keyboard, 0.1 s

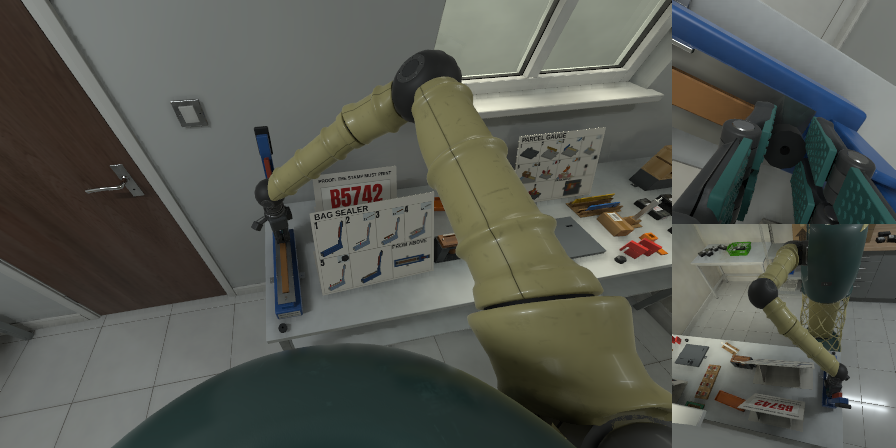R -199 740 590, -3 99 13, -39 -13 91, 23. Base. Head -8 49. Camera 848, 0 76 65, 100 0 0

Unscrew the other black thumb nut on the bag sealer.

> z12
